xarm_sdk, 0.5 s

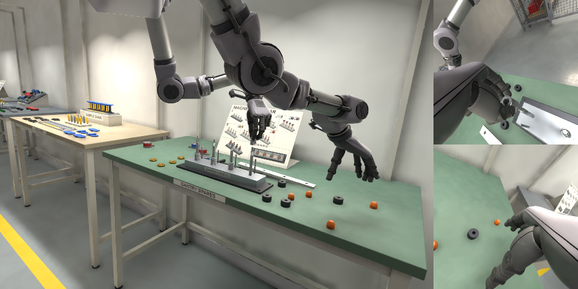R 623 8 984, 0 0 -100, 100 0 0, 96, tips 15 -12 123, 26 105 124, 5 106 125, -16 106 122, -40 102 103. L 412 261 1056, 0 0 -100, -4 100 0, 17, tips 15 -31 124, 22 -63 125, 5 -63 125, -12 -43 56, -28 -40 51. Base. Camera 58 -614 1235, 23 95 -23, 97 -23 5
right.set_servo_cartesian([622.5, 8.4, 983.5, -180.0, 0.0, 90.0])
right.set_gripper_position(850)
right.move_thumb(15.0, -12.0, 123.1)
right.move_index(25.9, 105.4, 124.4)
right.move_middle(5.0, 106.2, 125.3)
right.move_ring(-16.1, 106.2, 121.7)
right.move_little(-39.7, 102.0, 103.2)
left.set_servo_cartesian([411.6, 261.2, 1056.1, -179.9, -0.3, -177.9])
left.set_gripper_position(151)
left.move_thumb(15.4, -31.0, 124.0)
left.move_index(21.9, -63.3, 125.0)
left.move_middle(5.0, -62.8, 124.7)
left.move_ring(-11.8, -43.0, 56.5)
left.move_little(-27.7, -39.9, 51.1)
base.move(0.0, 0.0, 0.0)

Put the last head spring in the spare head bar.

right.set_servo_cartesian([622.7, 8.2, 983.6, -180.0, 0.0, 90.0])
left.set_servo_cartesian([410.5, 262.0, 1018.3, -180.0, 0.0, -177.8])
left.set_gripper_position(17)
left.move_thumb(16.1, -38.3, 121.9)
left.move_index(21.9, -59.3, 124.0)
left.move_middle(5.0, -59.8, 123.8)
left.move_ring(-11.8, -42.0, 58.0)
left.move_little(-27.7, -39.4, 52.7)
base.move(0.1, -0.1, 0.0)
